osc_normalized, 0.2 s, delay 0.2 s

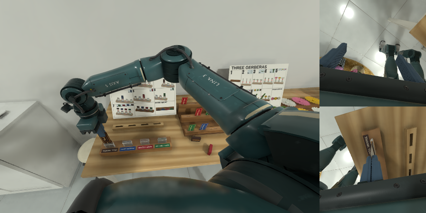R 445 53 148, -2 1 -100, 92 -39 -2, 0. L 352 378 213, 0 0 -100, 0 -100 0, 110. Base. Head -28 42. Camera 103 -39 533, 65 -35 -67, -47 -88 0

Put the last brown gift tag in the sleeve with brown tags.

[0.002, 0.005, -0.012, 0.000, 0.000, 0.000, 1.00, 0.000, 0.000, 0.000, 0.000, 0.000, 0.000, -1.00, 0.000, 0.000, 0.000, 0.000, 0.000]
